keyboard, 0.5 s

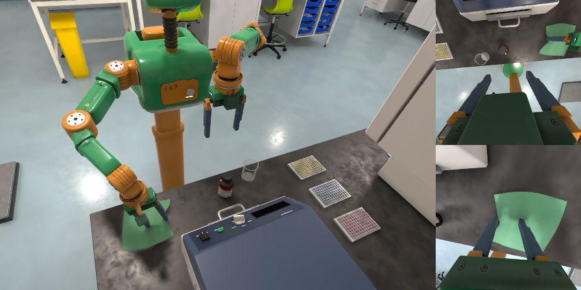R -137 714 381, 25 97 5, -91 25 -32, 46. L 46 464 535, 0 100 0, -91 0 -41, 80. Camera 735, 5 70 71, 100 -7 0

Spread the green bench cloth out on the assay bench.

R> a2 r3 i2 l4
